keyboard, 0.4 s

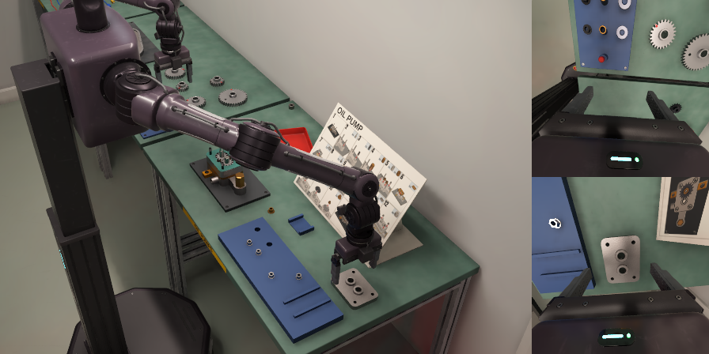R 228 1202 1078, -1 100 1, 88 0 47, 108. L -316 1084 1837, 0 100 0, 87 0 49, 98. Base. Camera 1256, 0 63 77, 100 0 0

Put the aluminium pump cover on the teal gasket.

R> d3 f9 s5
